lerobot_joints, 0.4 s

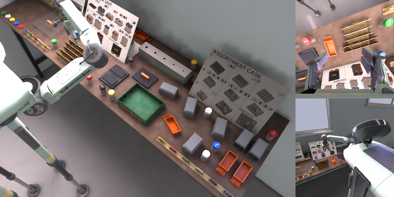R joints 26 110 -72 101 -66 103 -81, 628 219 190, -1 -1 -100, 31 95 -1, 93. Torso joints 586. Base. Camera 127 -807 1143, 41 37 -83, 67 -74 0
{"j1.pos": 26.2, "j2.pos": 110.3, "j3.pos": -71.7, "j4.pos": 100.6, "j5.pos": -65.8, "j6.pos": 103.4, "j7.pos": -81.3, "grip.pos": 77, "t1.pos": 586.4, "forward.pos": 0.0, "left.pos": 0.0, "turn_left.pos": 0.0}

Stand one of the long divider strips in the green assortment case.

{"j1.pos": 20.1, "j2.pos": 110.3, "j3.pos": -78.4, "j4.pos": 94.9, "j5.pos": -68.4, "j6.pos": 99.3, "j7.pos": -56.3, "grip.pos": 29, "t1.pos": 585.1, "forward.pos": 0.0, "left.pos": 0.0, "turn_left.pos": 0.0}
